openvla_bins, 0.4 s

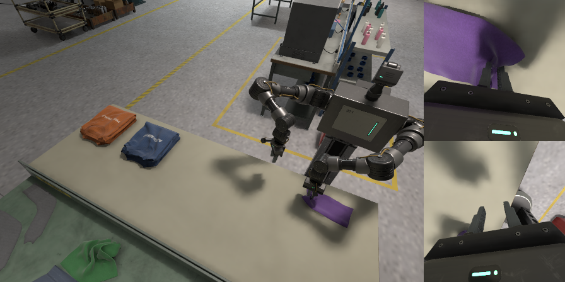R 375 103 1361, -2 70 72, -1 -72 70, 40. L 593 328 1336, 8 74 67, -82 -33 47, 14. Base. Camera 2016, 2 -70 -72

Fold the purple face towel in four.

128 128 128 128 128 128 93 129 124 122 130 124 130 18 128 128 128
